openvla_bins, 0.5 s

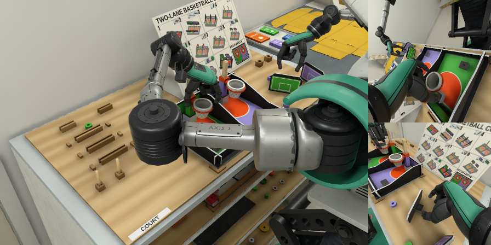R 378 -201 1244, -15 97 22, -94 -20 26, 27, tips 15 17 124, 15 76 125, 7 44 74, -10 40 66, -21 39 60. L 55 -63 1025, -3 70 71, -98 13 -16, 50, tips 15 -2 125, 15 -91 125, 6 -44 74, -10 -41 65, -22 -39 60. Base. Camera 707, 0 -78 -62

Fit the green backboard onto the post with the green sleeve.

128 128 128 128 128 128 74 128 128 128 128 128 128 128 128 128 128 128 128 128 128 128 130 110 111 128 128 128 132 128 128 128 128 128 128 128 128 128 128 128 128 128 128 128 128 128 128
